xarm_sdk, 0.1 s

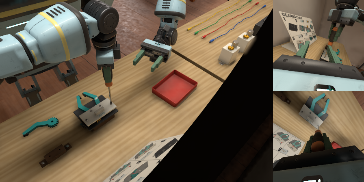R 375 123 206, 0 0 -100, -86 51 0, 29. L 395 261 197, 42 -91 0, -91 -42 -1, 60. Base. Camera 838 -115 688, -53 42 -74, 60 80 2
right.set_servo_cartesian([374.7, 122.7, 205.6, 179.9, 0.2, -120.8])
right.set_gripper_position(223)
left.set_servo_cartesian([395.3, 261.1, 197.1, -118.4, -89.6, -126.7])
left.set_gripper_position(466)
base.move(0.0, 0.0, 0.0)

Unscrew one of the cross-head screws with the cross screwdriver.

right.set_servo_cartesian([375.0, 122.2, 202.1, 180.1, 0.0, -102.4])
right.set_gripper_position(0)
left.set_servo_cartesian([395.6, 261.0, 197.2, -119.9, -89.6, -125.2])
